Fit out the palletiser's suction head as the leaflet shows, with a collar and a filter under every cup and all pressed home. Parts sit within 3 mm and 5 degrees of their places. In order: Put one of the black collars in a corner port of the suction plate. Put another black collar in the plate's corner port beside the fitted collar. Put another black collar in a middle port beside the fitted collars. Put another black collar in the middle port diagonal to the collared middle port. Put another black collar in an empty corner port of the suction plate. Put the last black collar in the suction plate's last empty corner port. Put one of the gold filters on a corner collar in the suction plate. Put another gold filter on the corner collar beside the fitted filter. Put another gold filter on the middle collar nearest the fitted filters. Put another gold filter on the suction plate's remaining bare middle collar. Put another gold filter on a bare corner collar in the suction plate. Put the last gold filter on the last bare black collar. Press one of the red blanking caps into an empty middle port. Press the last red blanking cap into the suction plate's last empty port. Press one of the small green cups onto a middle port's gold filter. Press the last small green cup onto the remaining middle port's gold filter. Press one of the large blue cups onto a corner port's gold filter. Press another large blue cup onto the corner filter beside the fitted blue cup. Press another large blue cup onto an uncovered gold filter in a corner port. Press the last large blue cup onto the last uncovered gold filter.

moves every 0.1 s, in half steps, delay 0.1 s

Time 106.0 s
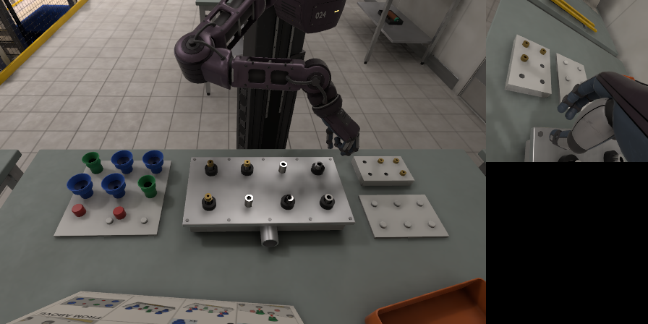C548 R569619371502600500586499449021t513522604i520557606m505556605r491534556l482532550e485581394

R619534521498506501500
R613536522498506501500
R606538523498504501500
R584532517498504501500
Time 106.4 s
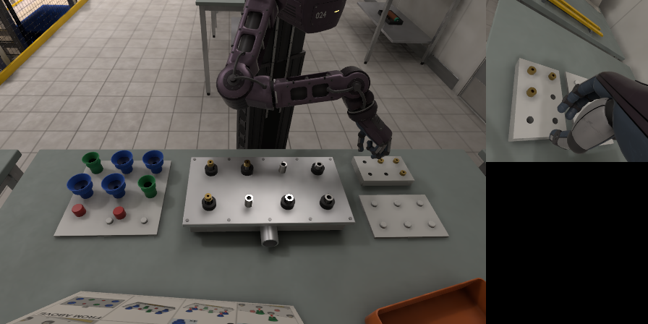C548 R592625375501600500584499446021t513522604i520557606m505556605r491534556l482532550e508593393

R558524513
R529514507
hold
R501500502
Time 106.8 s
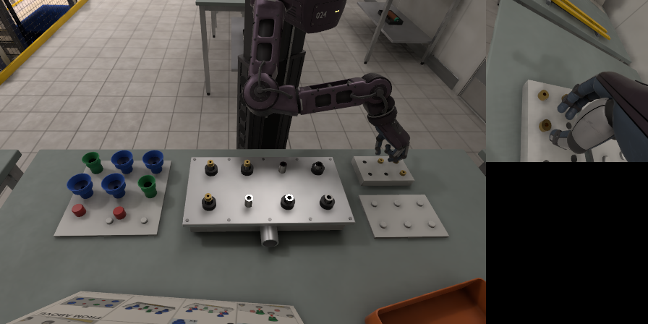C548 R602630376500600500583500445021t513522604i520557606m505556605r491534556l482532550e516597394

hold
hold
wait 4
R501512506
R502524510
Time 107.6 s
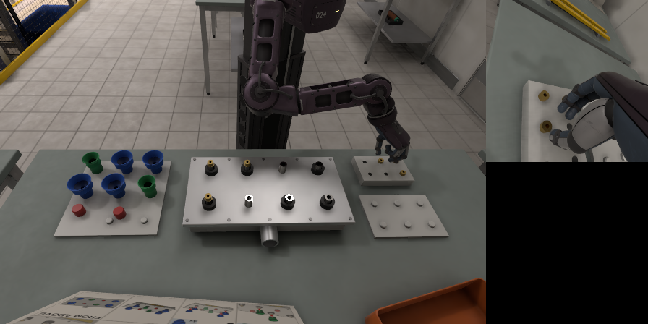C548 R602630376501600499583499445021t513522604i520557606m505556605r491534556l482532550e515597394

R503532512
R503530507
R502520505
hold
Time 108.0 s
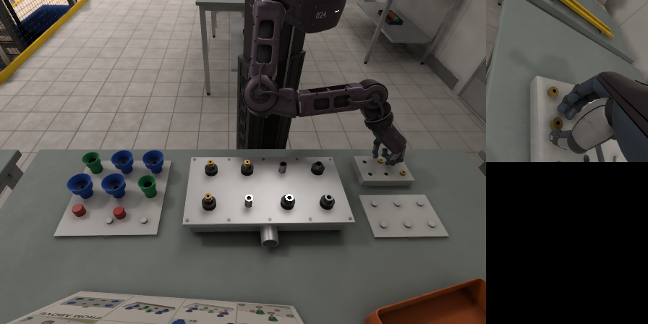C548 R602635378500600500583499445021t513522604i520557606m505556605r491534556l482532550e515599396

hold
Rt500504500i500494500m500496500
hold
Rt500504500i500494499m500496500
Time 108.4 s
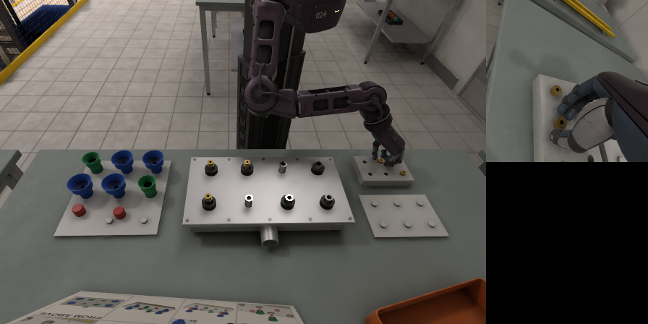C548 R602636378501600499583499445016t513525604i520553606m505553605r491534556l482532550e515599396

Rt500504500i500493499m500495500
Rt500504500
Rt500504500i500496500m500495500
Rt500503499i500500499m500499499
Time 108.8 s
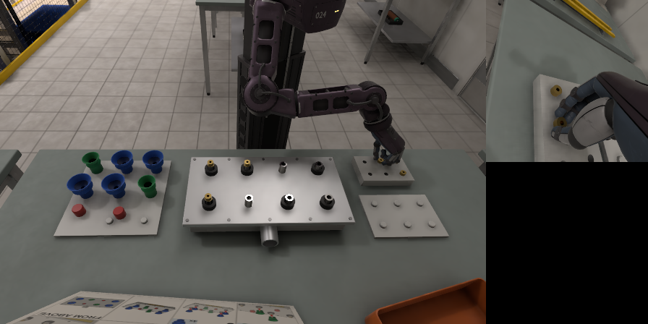C548 R602635378501600500583499445009t513527605i520548606m505549606r491534556l482532550e515599396

Rt501507498i499498499m500498499r500500498l500501499
Rt501510497i499497499m500497498l501500498
Rt501509497r500500497l501500498
Ri499495498m500495498l501501498
Rr500500498l501500498
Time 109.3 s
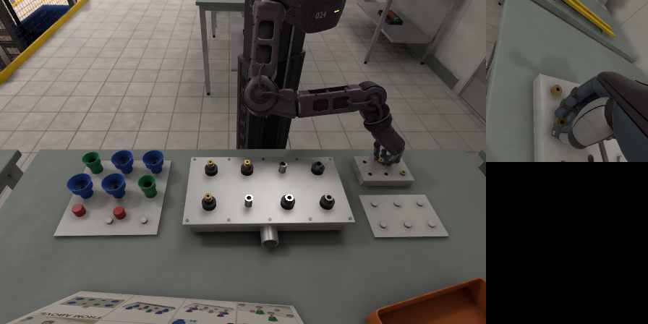C548 R602636378500600500583499445008t513529604i520549605m505550605r491534553l482533548e515599396

Rr500500498l500500498
hold
R501494502i499496499r500500498l500500498
R501482502
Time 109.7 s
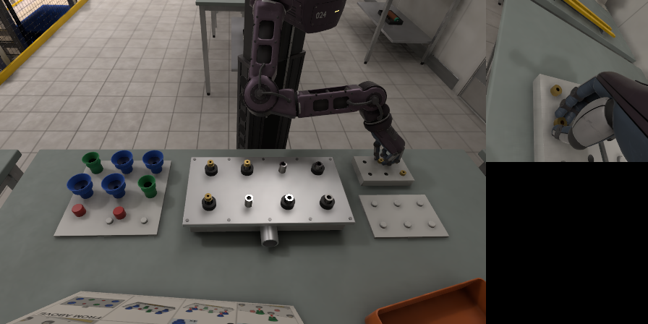C548 R602636378500600500583499445008t513528604i520548605m506549605r492534551l482533545e515599396

R500470500r500501498l500501498
R500464500
R491456495e489470476
R474444485r500501498l500501499e471446460
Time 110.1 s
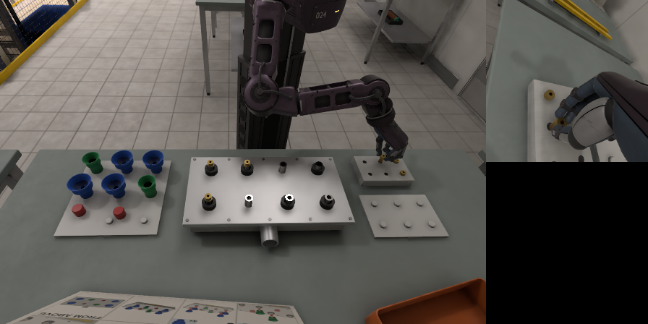C548 R602629378501600499583499445008t513528604i520548605m506549605r492535549l482534544e515596394

R450440472e447426454
R429444459e427426465
R414450451
R408460447
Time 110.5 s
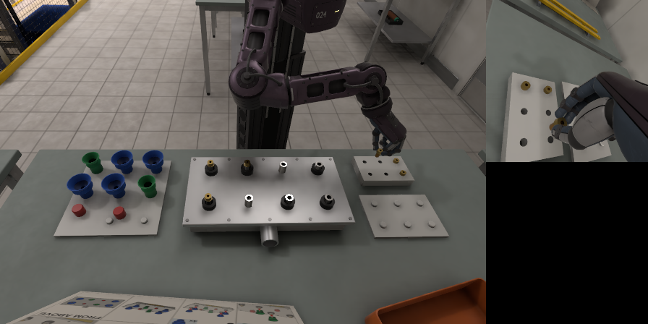C548 R589618370501600499583499445008t513528604i520548605m506549605r492535547l482535543e502583387

R406466446
R403474445
R403478445
R402482443
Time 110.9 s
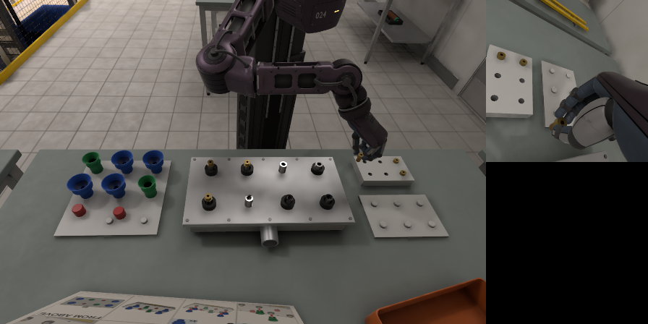C548 R570613359501600499583499445008t513528604i520548605m506549605r492535547l482535543e486573390

R402486443
R402490443
R405494444t499508498r500501500
R403496445
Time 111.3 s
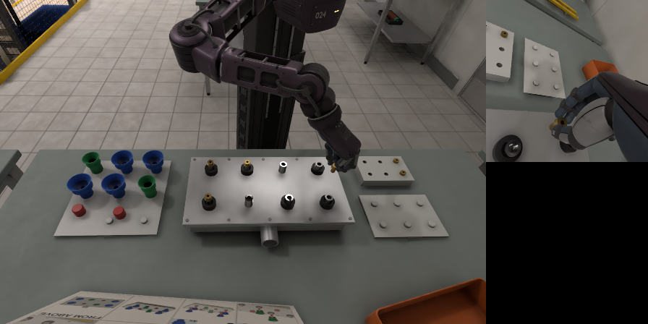C548 R551611348501600499584499445008t513528604i520548605m506549605r492536547l482535543e474563394

R405500444501502502500
R408504447
R423508455
R441508467
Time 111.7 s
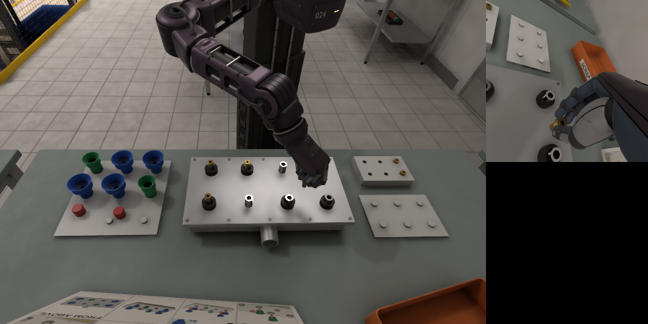C548 R534612338500600500583500444008t512528604i520548605m506549605r492536547l482535543e469558398

R465506481
hold
R497500499
hold
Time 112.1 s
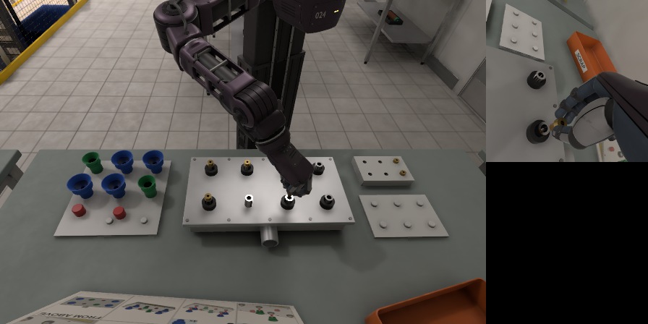C548 R529612335500600500583500444008t512528604i520548605m506549605r492536547l482535543e469558398

hold
R505504506
R507510510
R504516509
R502518505
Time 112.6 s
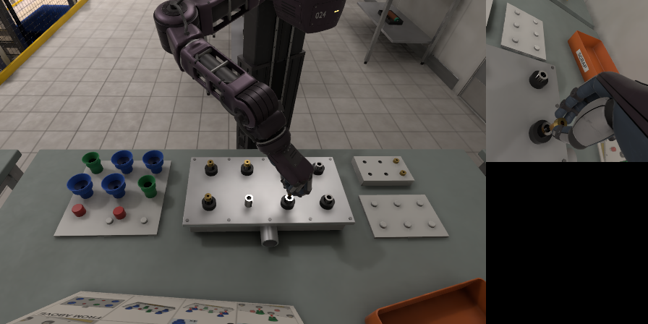C548 R529614336500600500583500444008t512528604i520548605m506549605r492536547l482535543e469558398

R501520502
R503522501
R503522501
R501522502
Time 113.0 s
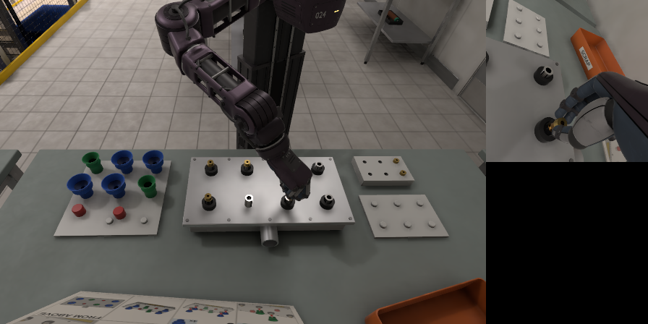C548 R529619336500600500583500444008t512528604i520548605m506549605r492536547l482535543e469560398

R501514502
hold
Rt501509498i500497499
hold
hold
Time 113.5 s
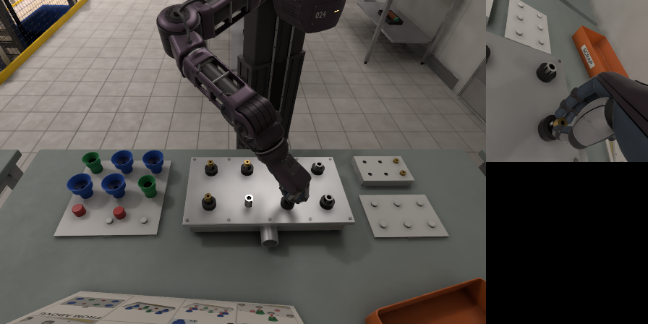C548 R529620336500600500583500444007t513528605i520548605m506549605r492536547l482535543e470561398

R502500504t500504499i499499500m500497499
R503498503t499500500m500499500
Rt500498500i500502500m500502500
R503498501t500496500i500504500m500504500
R501498502t500496500i500505500m500505500
hold
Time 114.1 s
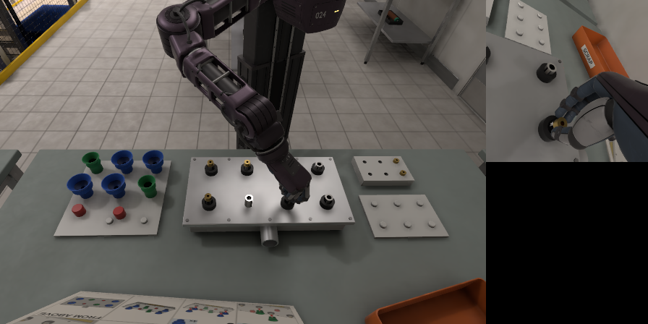C548 R529620336500600500583500444014t512525605i520551605m506553605r492536547l482535543e469561398

Ri500503500r500498502l500500502
Ri500503500r500499503l500499503
Rr500498506l501498505
R503496501t500499500i500502500m500501500l500499503
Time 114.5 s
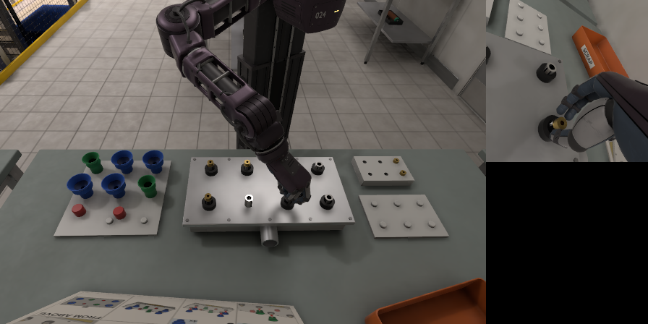C548 R529620336500600500583500444019t512523605i520555605m506555605r492535550l482534545e469560398

R505482502r500500503l500500503
R514468507m500501500r500500502l500500501
R537466514r500500502l500500501
R563474524l500500501
